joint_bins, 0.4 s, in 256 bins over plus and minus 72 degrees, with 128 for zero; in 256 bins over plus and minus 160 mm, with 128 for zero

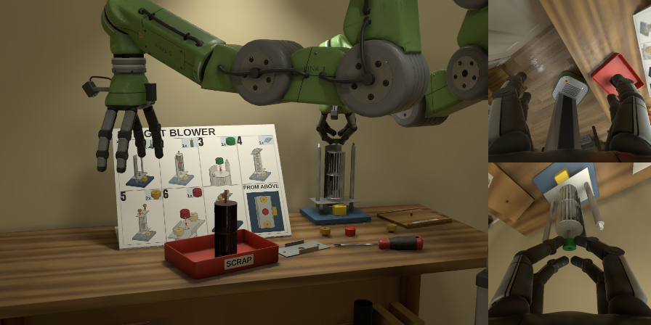R joints 18 0 55 61 125 114 87, 573 -436 1078, 26 -40 -88, 84 54 0, 13, tips 18 -14 146, 18 14 146, -18 9 144, -18 -9 144. L joints 11 -8 87 35 116 152 -138, 516 280 1113, 0 0 -100, 45 -89 0, 126, tips 18 74 147, 18 -74 147, -18 -74 147, -18 74 147. Torso joints 848. Base. Camera -372 916 1298, 68 -71 -18, -72 -69 0

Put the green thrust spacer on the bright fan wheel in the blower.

128 128 124 129 131 123 132 0 128 129 128 128 128 128 128 127 128 128 129 128 128 128 128 128 128 128 128 255 128 128 128 128 128 128 128 128 128 128 128 128 128 128 128 128
